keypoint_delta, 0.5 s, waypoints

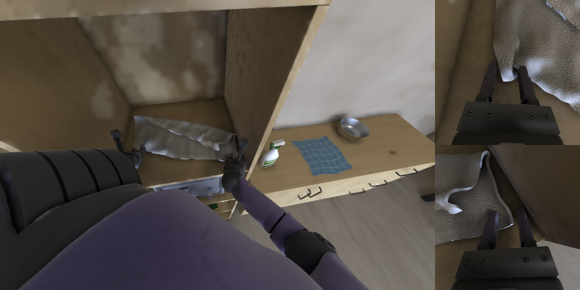R 77 505 292, 19 59 79, 97 1 -24, 28. L -326 505 322, -19 61 77, 97 1 23, 32. Head 35 55. Camera 1748, 0 82 57, 100 0 0

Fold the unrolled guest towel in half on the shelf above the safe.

R500502500511500498491500503 L500503500488499498512499504
